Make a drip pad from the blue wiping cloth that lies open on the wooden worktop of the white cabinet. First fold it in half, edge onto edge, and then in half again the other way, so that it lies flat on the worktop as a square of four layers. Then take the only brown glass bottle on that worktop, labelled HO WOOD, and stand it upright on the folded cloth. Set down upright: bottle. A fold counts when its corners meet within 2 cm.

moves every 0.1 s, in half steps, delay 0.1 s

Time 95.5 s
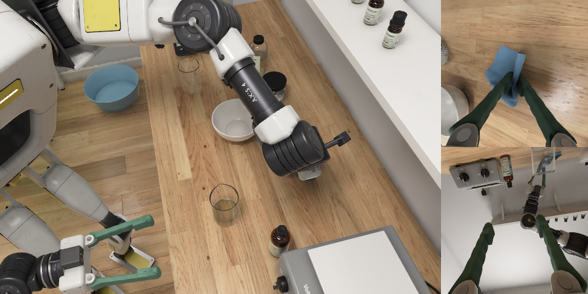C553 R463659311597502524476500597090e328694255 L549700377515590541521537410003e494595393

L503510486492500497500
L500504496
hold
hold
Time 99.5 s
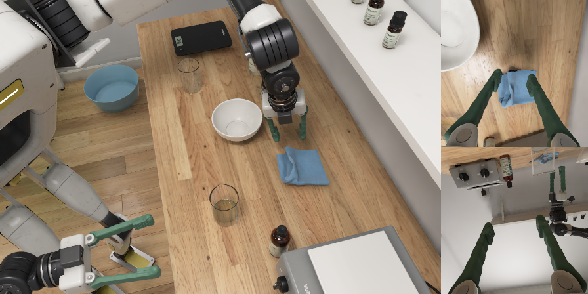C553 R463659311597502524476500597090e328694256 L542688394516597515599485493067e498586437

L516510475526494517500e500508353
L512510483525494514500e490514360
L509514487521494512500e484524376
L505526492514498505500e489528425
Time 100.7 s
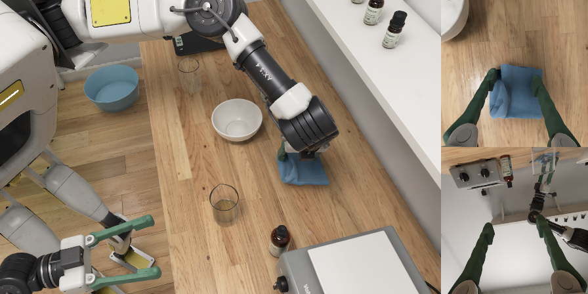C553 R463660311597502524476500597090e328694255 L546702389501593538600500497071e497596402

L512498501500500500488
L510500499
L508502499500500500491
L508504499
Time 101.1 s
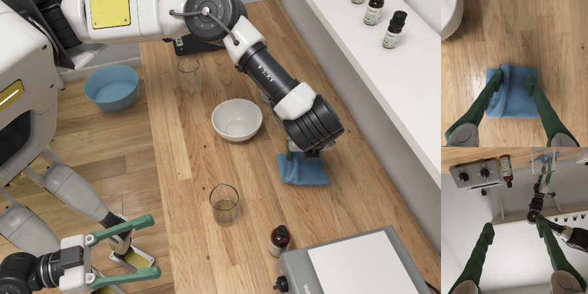C553 R463660311597502524476500597090e328694255 L549701389501593537600501497045e497598400

L506502499
L504500500
L502500500
hold
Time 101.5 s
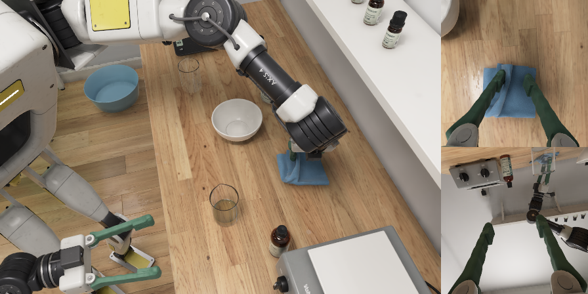C553 R463659311597502524476500597090e328694255 L550702389501593537600501497039e497599399

hold
L500502502500500500488
L500504502
L500506500
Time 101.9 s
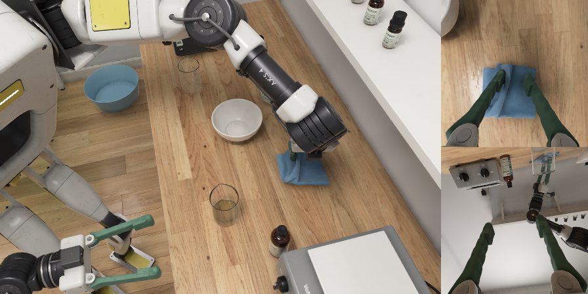C553 R463659311597502524476500597090e328694255 L550702389501593537600500497039e497599399

L500506500
hold
hold
hold
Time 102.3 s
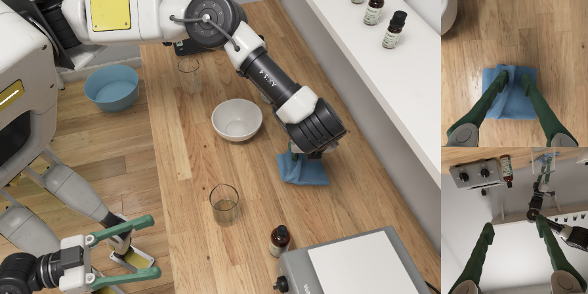C553 R463660311597502524476500597090e328694255 L550703389501593537600500497027e497600399

hold
hold
hold
L500502500
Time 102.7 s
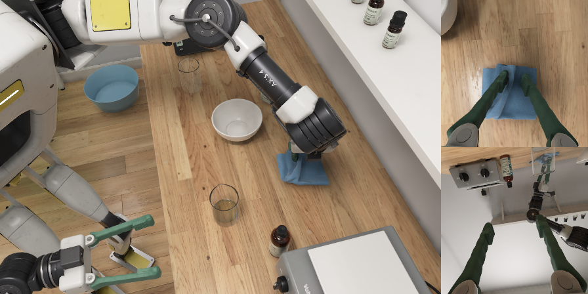C553 R463659311597502524476500597090e328694255 L550703389501593537600500497027e497600399

L500504500
L500506500
L498506500500500500508
L494504499
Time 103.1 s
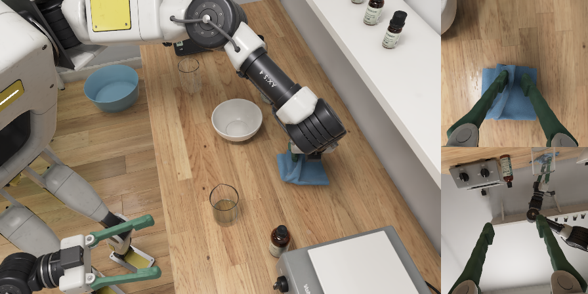C553 R463659311597502524476500597090e328694255 L550704389501593537600500497027e497600399

L492504499500500500516
L490504499
L490504501500500500517
L492506501
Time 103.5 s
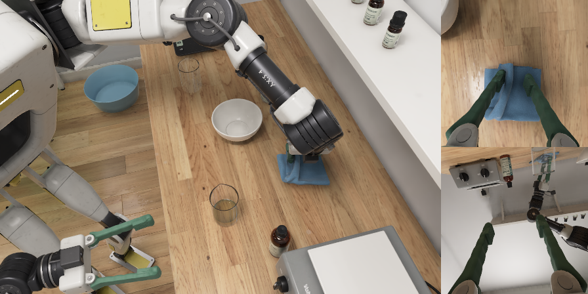C553 R463659311597502524476500597090e328694255 L548704389501593537600500497045e497599401

L492504501500500500510
L490504501
L492504501500500500510
L492504501
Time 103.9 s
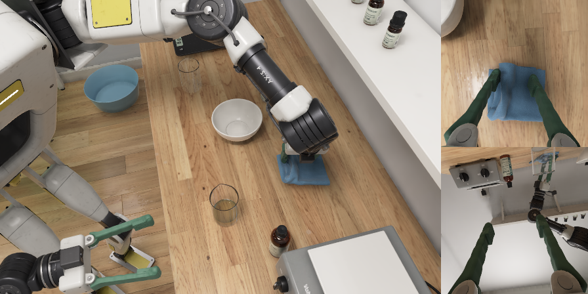C553 R463659311597502524476500597090e328694255 L546704389501593537600500497059e498598403

L490504501500500502509
L490504501
L492504501500500502508
L490504501
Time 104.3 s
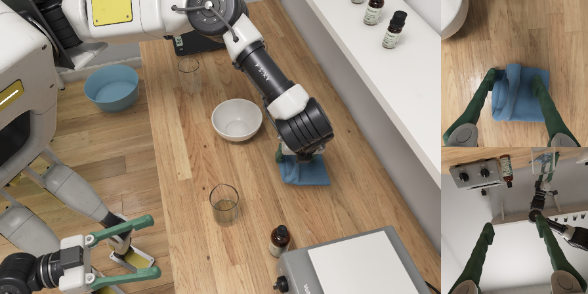C553 R463659311597502524476500597090e328694255 L544705389501593537600500497078e498597405

L492504501
hold
hold
hold
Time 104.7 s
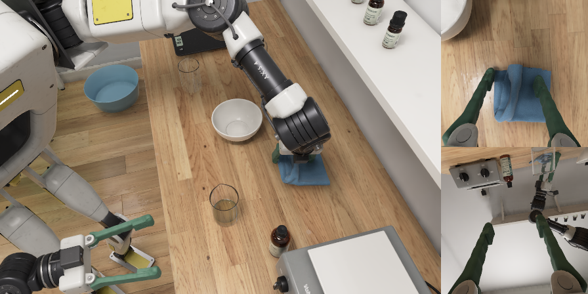C553 R463659311597502524476500597090e328694255 L543705389502593537600500497083e498597405

L500486500
L500470502500500500467
L502462502494500497500
L500462502489502493500
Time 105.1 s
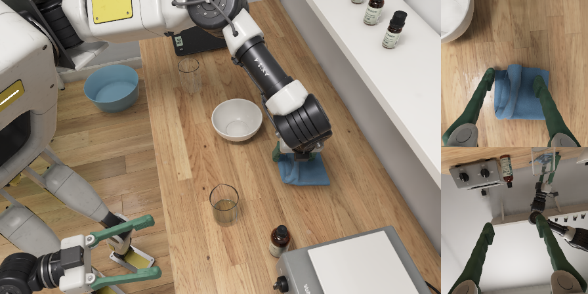C553 R463660311597502524476500597090e328694255 L543700389502593536600499497082e498593409

L497472508479502488500
L493482513472502483500
L490488523470502481500
L489490527470504483500
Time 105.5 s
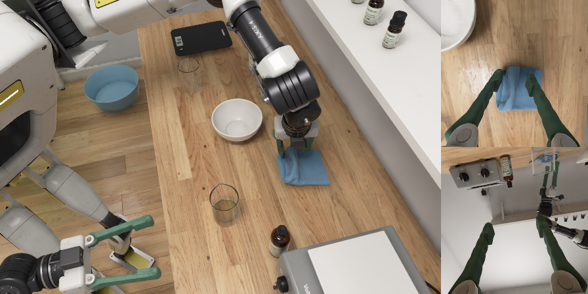C553 R463659311597502524476500597090e328694255 L542695392513597520599487496050e498586434

L489494525471504485500
L490496523475502488500e481526615
L494498516485500492500
hold
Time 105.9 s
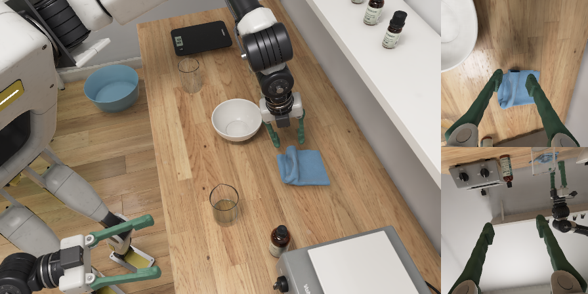C553 R463659311597502524476500597090e328694255 L540693397524597501597476498050e495589458

hold
hold
L509510489496496500492e504516500
L518520480492494499500e508534499
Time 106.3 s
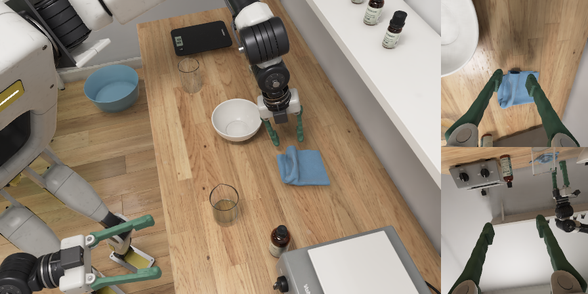C553 R463659311597502524476500597090e328694255 L540694397525597500597475499050e495591458

L514528485492494499500
L507532495
L502528498
L498524500500500498486
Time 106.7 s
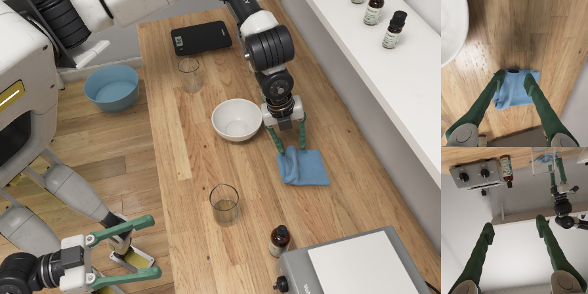C553 R463660311597502524476500597090e328694255 L543699394525597496597475503042e496595458

L498514500
hold
hold
L500500500500500500486
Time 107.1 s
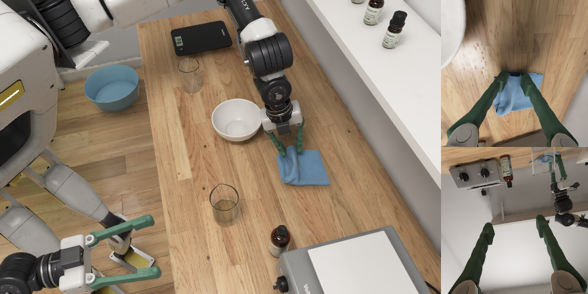C553 R463659311597502524476500597090e328694255 L543703394526596497597474503028e496597457

hold
hold
hold
hold
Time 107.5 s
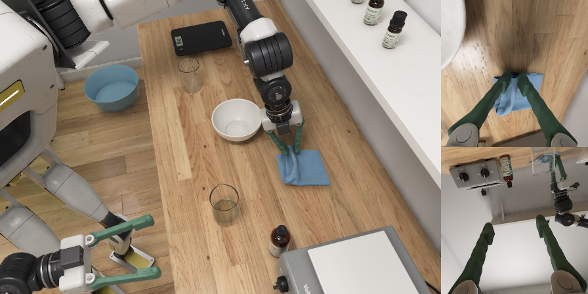C553 R463659311597502524476500597090e328694255 L543703394526596497597474503014e496597457

hold
hold
hold
hold
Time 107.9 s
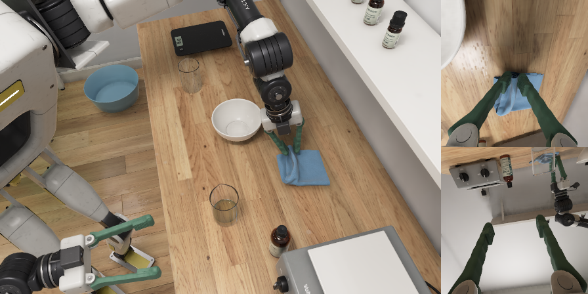C553 R463659311597502524476500597090e328694255 L543703394526596497597474503014e496597457

hold
hold
hold
hold
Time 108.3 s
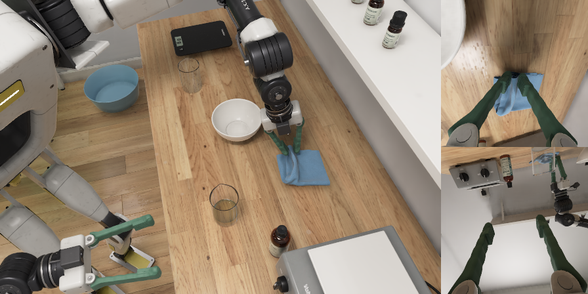C553 R463659311597502524476500597090e328694255 L543703394526596497597474503014e496597457

hold
hold
hold
hold
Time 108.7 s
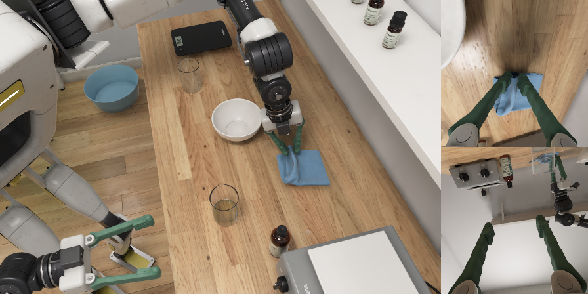C553 R463659311597502524476500597090e328694255 L543703394526596497597474503014e496597457

hold
hold
hold
hold
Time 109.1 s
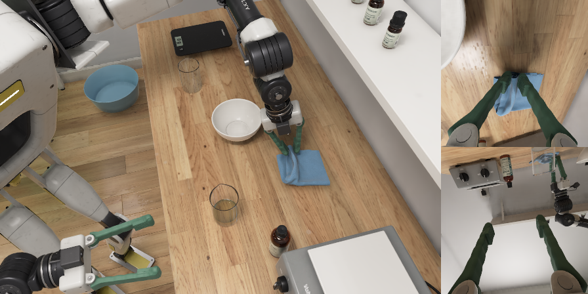C553 R463659311597502524476500597090e328694255 L543703394526596497597474503014e496597457

hold
hold
hold
hold
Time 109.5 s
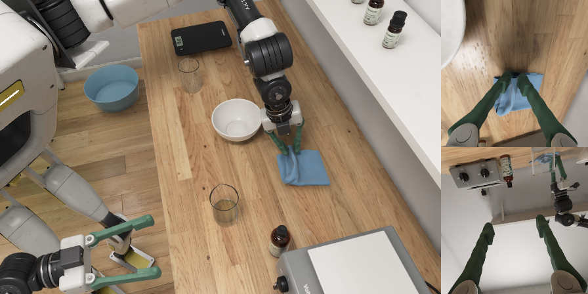C553 R463659311597502524476500597090e328694255 L543703394526596497597474503014e496597457

hold
hold
hold
hold
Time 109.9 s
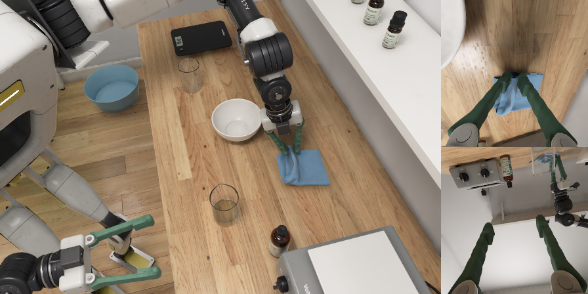C553 R463659311597502524476500597090e328694255 L543703394526596497597474503014e496597457

hold
hold
hold
hold
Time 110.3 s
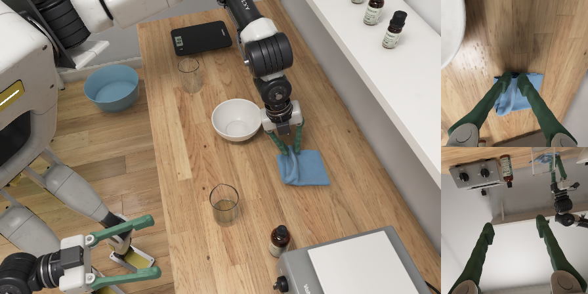C553 R463659311597502524476500597090e328694255 L543703394526596497597474503014e496597457

hold
hold
hold
hold
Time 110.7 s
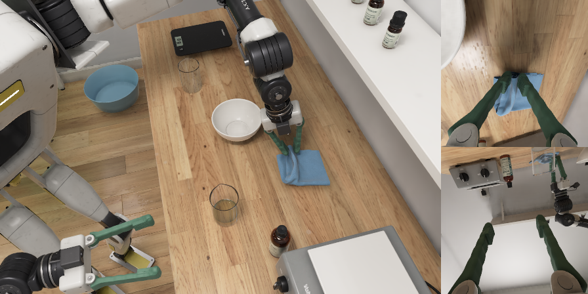C553 R463659311597502524476500597090e328694255 L543703394526596497597474503014e496597457

hold
hold
hold
hold
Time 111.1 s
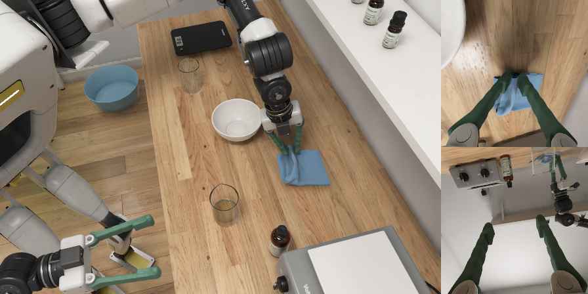C553 R463659311597502524476500597090e328694255 L543703394526596497597474503014e496597457

hold
hold
hold
hold
